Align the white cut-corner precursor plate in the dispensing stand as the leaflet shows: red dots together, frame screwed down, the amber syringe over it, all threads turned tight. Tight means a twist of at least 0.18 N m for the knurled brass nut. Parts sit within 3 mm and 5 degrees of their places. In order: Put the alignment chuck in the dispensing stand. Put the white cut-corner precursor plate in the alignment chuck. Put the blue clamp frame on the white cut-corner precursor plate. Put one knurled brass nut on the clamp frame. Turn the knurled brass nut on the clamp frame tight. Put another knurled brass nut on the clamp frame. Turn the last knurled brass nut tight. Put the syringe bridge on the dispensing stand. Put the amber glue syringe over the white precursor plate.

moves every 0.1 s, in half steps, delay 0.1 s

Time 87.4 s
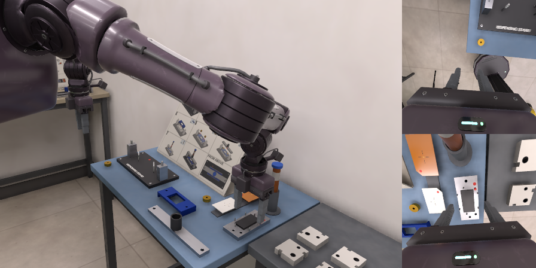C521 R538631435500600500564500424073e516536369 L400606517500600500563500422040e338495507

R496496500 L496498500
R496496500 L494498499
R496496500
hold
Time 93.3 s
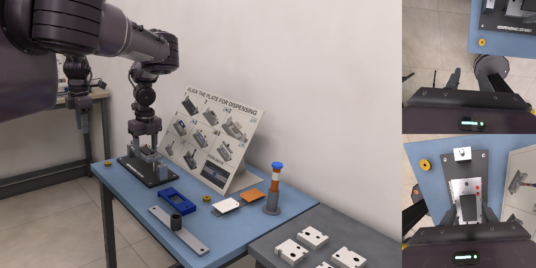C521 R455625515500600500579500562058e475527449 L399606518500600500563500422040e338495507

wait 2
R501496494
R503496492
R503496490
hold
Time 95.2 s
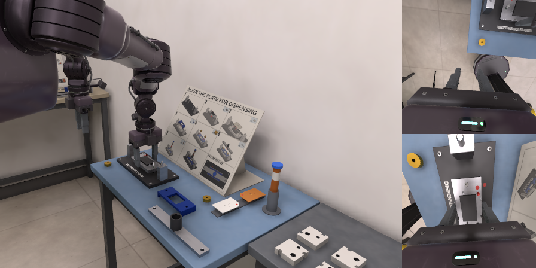C521 R455636514500600500578500563058e470532449 L399606518500600500563500422040e338495507

hold
R501498494
hold
hold
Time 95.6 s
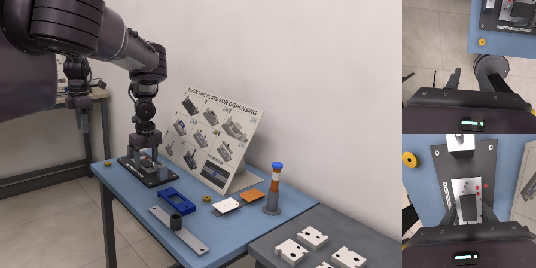C521 R455638514500600500578500563058e468533449 L399606517500600500563500422040e338495507

R500500496500500500510
hold
hold
hold
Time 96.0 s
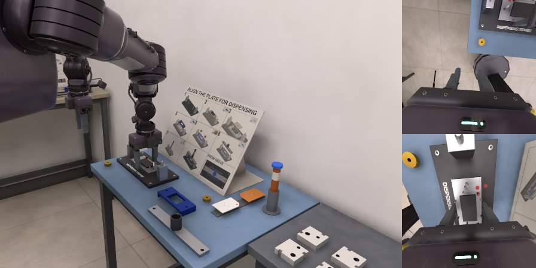C521 R455638514500600500578500563058e468533450 L399606517500600500563500422040e338495507

hold
hold
R501488492
R501472492
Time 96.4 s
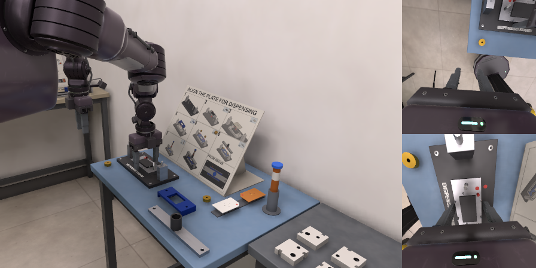C521 R455638515500600500578500563068e467534450 L399606518500600500563500422040e338495507

R512456483500494500500
R526442463500482500500
R547440441500468500497e600454467
R565450419500454500500
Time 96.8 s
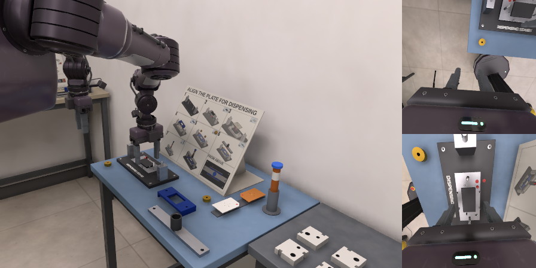C521 R457629511500600500574500568068e479529447 L399606518500600500563500422040e338495507

R578468408498448500500
R588486409498446500500
R596500416500444500500
R599512420500444500500e560476432
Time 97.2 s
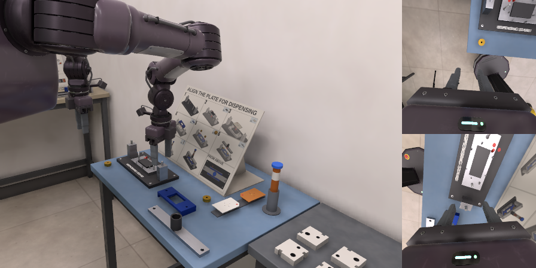C521 R474622493501600500544499590065e502520433 L399606517500600500563500422040e338495506

R599516424498442500500
R599514424498440500500
R599514424500438500500
R601514425500436500500
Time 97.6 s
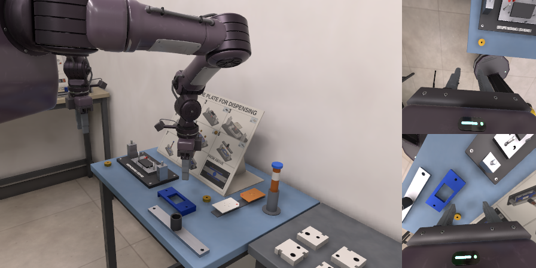C521 R496625476500600500501500600065e514515416 L399606517500600500563500422040e338495507

R597514426500438500500e522480446
R592512432500440500500e517492452
R577510444500450500500e513506457
R551508459500466500500
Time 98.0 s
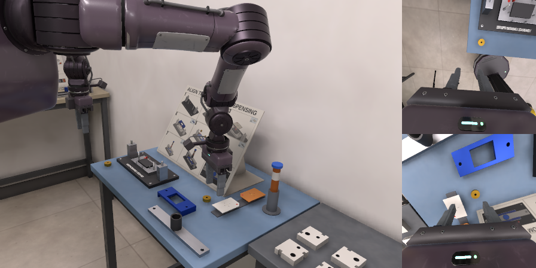C521 R518628460500600500455500589065e520511402 L400606517500600500563500422040e338495507

R528502479500480498500
R509500491
hold
hold
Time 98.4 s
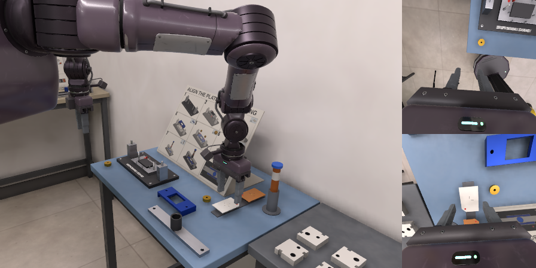C521 R526630455500600500440500580065e521512397 L400606517500600500563500422040e338495507

hold
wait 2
R496498502
R494498503
hold
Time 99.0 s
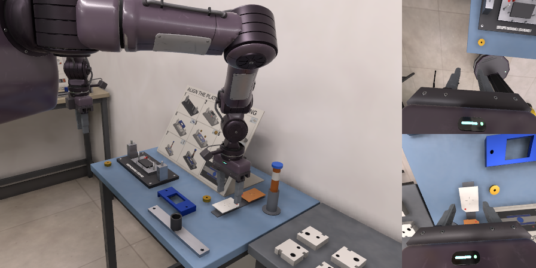C521 R525630455500600500440500580065e521512397 L400606517500600500563500422040e338496507

hold
hold
R496514496
R495530493500500502500
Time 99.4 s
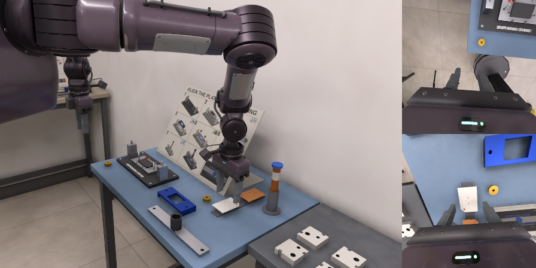C521 R525630455500600500440500580065e521512398 L399606517500600500563500422040e338496507

R497534494
R496530498
R498518498
hold
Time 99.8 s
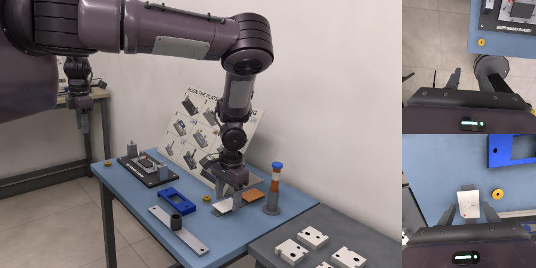C521 R524637454499600500440500580065e520515400 L400606517500600500563500422040e338496507

hold
R498496500500500500494
hold
R498498500500500498494
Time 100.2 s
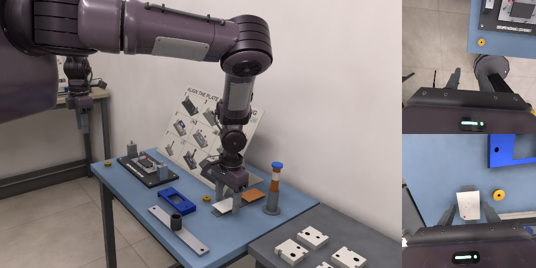C521 R525638454499600500440500580065e520516400 L399606517500600500563500422040e338495507

hold
hold
R496498498500500500494
hold
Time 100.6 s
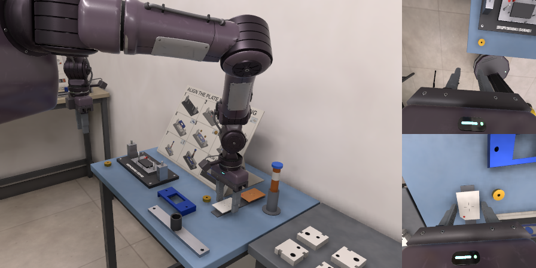C521 R524638454500600500440500580053e520516400 L399606517500600500563500422040e338496507

R498498498500500500494
hold
R498498498500500500494
hold
R498498500500500500494
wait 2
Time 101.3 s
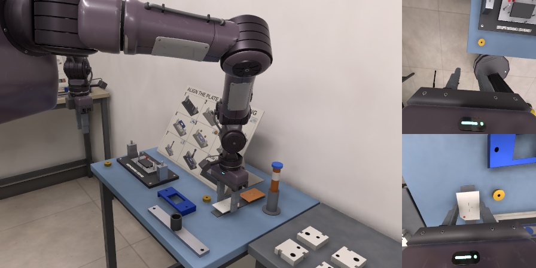C521 R524638454500600500440500580049e520516400 L399606517500600500563500422040e338496507

hold
R496480500
R490460503502496500500
R465444522502484500500
R437438539500472500500
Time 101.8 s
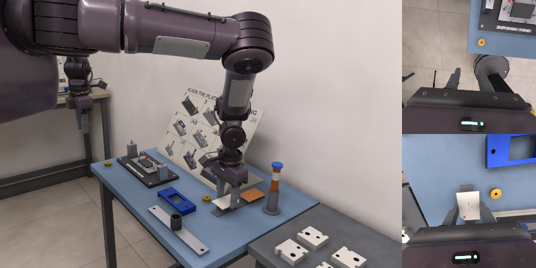C521 R524634455500600500439500579049e521514398 L400606517500600500563500422040e338496507

R413446559498460500500e485476561
R400458570498452500500e475480580
R397466575500444498500e468484589
R397470579500438500500
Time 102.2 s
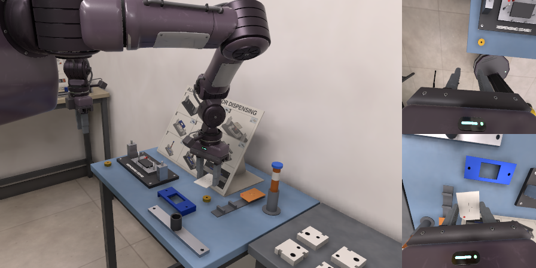C521 R507623467500600500419500559049e519508408 L399606517500600500563500422040e338496506

R399474579500428500500
R401476582502422500500
R402484584502420500500
R404492586502422500500
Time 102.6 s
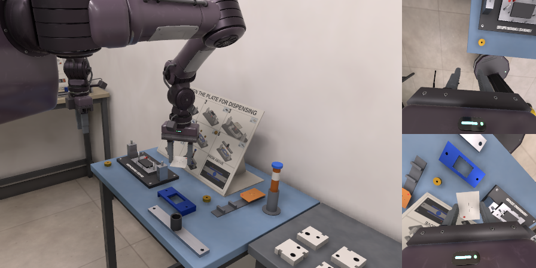C521 R485617485500600500400500509049e508505428 L399606517500600500563500422040e338496506

R404504588502428500500
R408518586500436500500
R421540574500446500500
R435554557502458500500
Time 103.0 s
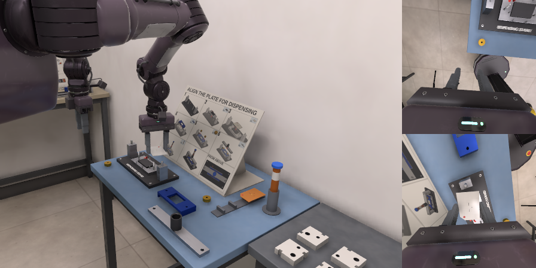C521 R464618505500600499411500455049e487507447 L399606517500600500563500422040e338496506

R462552532504476500500e433564521
R487542509e465558506
R502528496502498500500e482538502
R503514494
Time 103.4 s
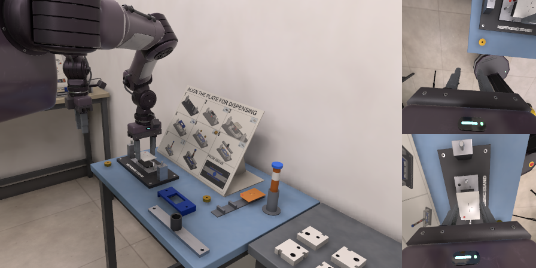C521 R454628514500600500422500438049e472519452 L399606518500600500563500422040e338495507

R502504496
hold
R500500496
hold
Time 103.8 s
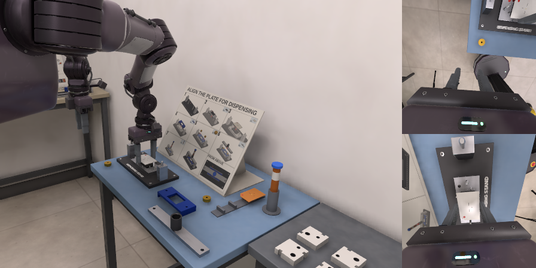C521 R455631514500600501422500437049e472521452 L399606517500600500563500422040e338495506

hold
hold
hold
hold
R503496494
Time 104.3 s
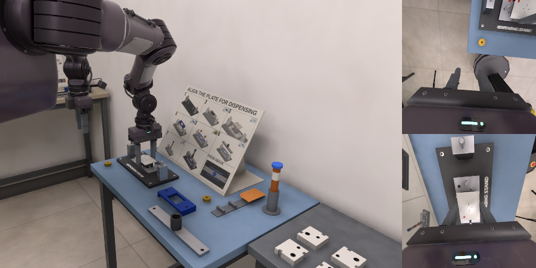C521 R455632514500600501422500437049e471521452 L399606517500600500563500422040e338495506

R505496492
hold
hold
hold
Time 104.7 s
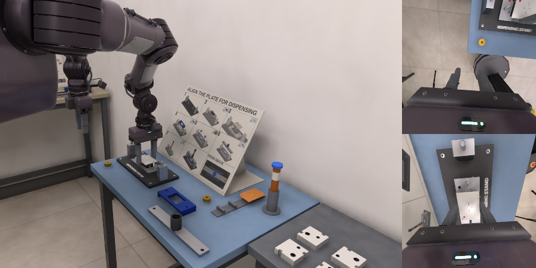C521 R455631514500600501422500437049e472520452 L399606518500600500563500422040e338495506

R498504498498500500500
R498510498498502498500
R500510496e482524500
R500508496e488524497
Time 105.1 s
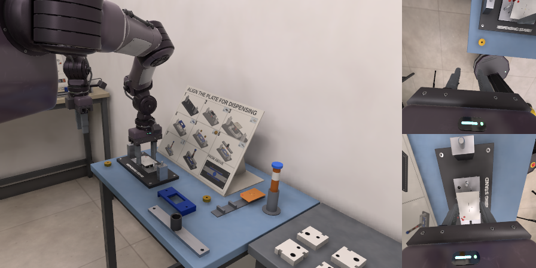C521 R455633514501600500422500438049e470522453 L399606518500600500563500422040e338495506

R503508494
R503504494
R501502494
hold
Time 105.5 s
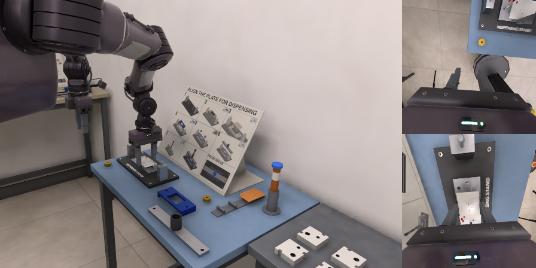C521 R455634514500600500422500438049e470524452 L399606517500600500563500422040e338495507

hold
R500502496500500500511
hold
hold
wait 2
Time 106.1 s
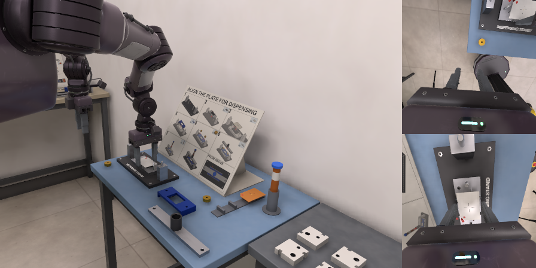C521 R455635514501600500422500438056e469525452 L399606517500600500563500422040e338495507

hold
R501488492
R503474492
R513460477
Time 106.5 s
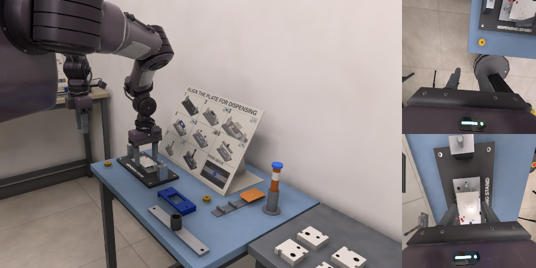C521 R455633514501600500422500438060e470524452 L399606518500600500563500422040e338495507

R529448453
R546446429500500502509
R556454412
R563470402
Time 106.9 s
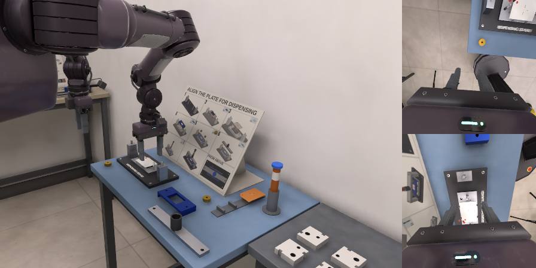C521 R461624505500600500422500438060e486515446 L399606518500600500563500422040e338495507

R565490401
R561510398498502500500
R557526398
R551534401
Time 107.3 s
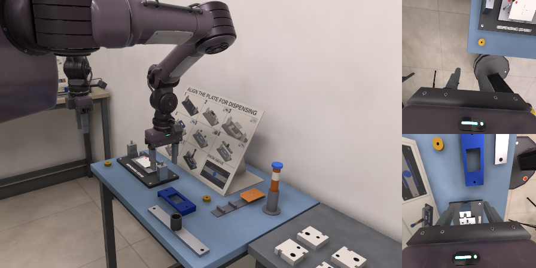C521 R476622481500600500421500438069e506510430 L399606517500600500563500422040e338495507

R544534406e544522426
R535530421500502500500
R524520446
R513510471
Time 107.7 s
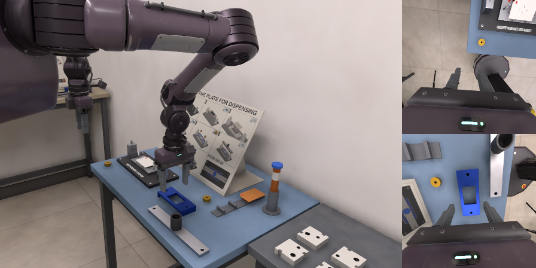C521 R484629464500600500421500439069e516513414 L399606517500600500563500422040e338495507

R503504490
hold
R498498498
hold
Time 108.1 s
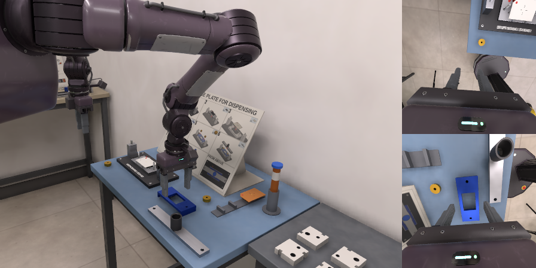C521 R486631461500600500421500439069e517514411 L399606518500600500563500422040e338495507

R500508498
R500524498
R498534498500498500500
R498536500
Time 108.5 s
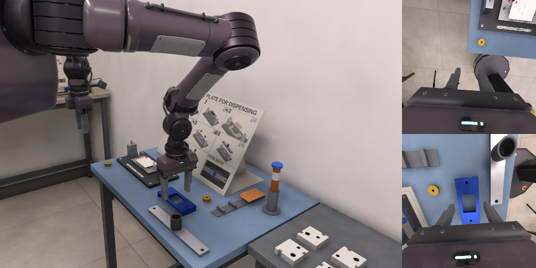C521 R486634460500600500421500439069e516515412 L399606517500600500563500422040e338495507

R498528500e491524511
Re496516504
hold
hold
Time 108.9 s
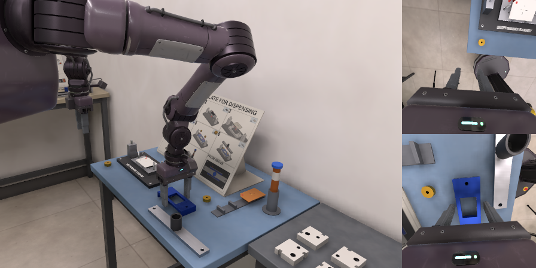C521 R486639461500600500421500438069e515519413 L399606517500600500563500422040e338495507

R500498498500500500460
R500498498500500500460
R498498500500500500460
hold
hold
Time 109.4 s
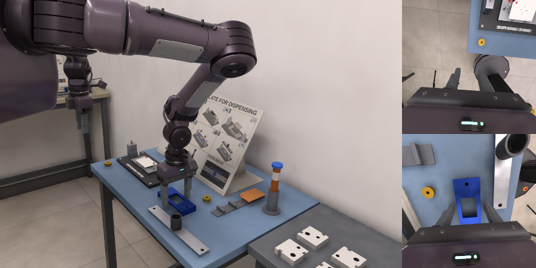C521 R486639461500600500421500438069e515519413 L399606517500600500563500422040e338495507

R500500498500500500460
R500500498500500500490
R500500498500500500490
R498500498500500500490
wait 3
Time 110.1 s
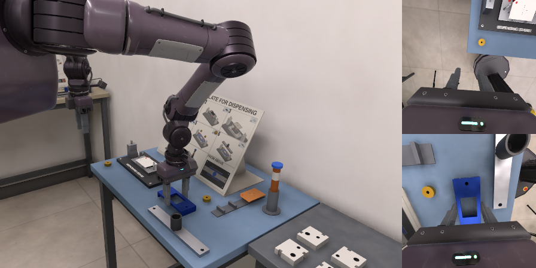C521 R486639461500600499421500438053e515519413 L399606517500600500563500422040e338496507

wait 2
R498480498
R494458501
R472432519
R448416535
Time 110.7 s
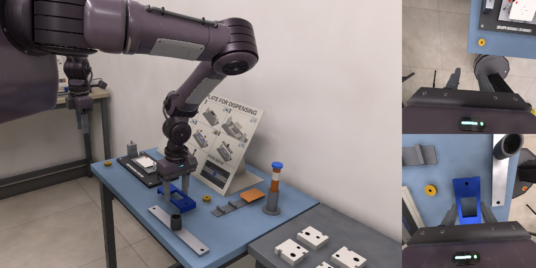C521 R486635461500600500421500438053e516517412 L399606517500600500563500422040e338496507

R429418557
R419434576
R423454596
R436470610
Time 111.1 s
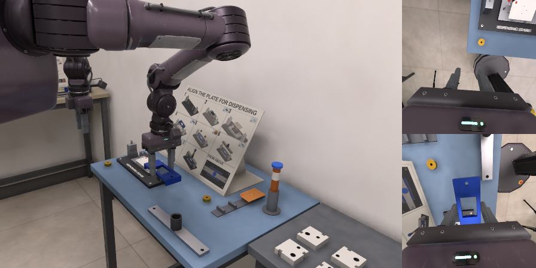C521 R474620471500600500421500438053e511511423 L399606517500600500563500422040e338495507

R445484619
R453496618
R462516605
R471534585
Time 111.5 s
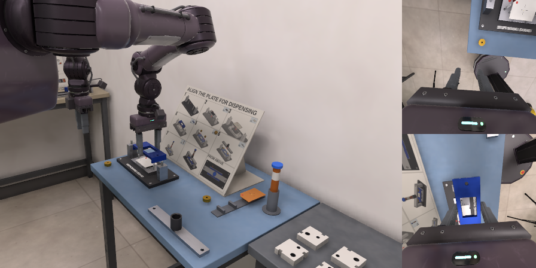C521 R460615499500600499421499438053e493513442 L399606518500600500563500422040e338495507

R482538558
R492532533
R501524512
R502512500
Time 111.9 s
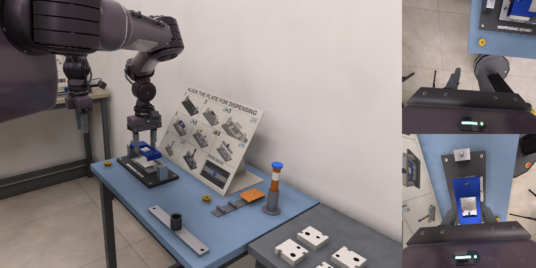C521 R455622514500600499421499438053e476519451 L399606518500600500563500422040e338495506

R503506494
hold
hold
hold
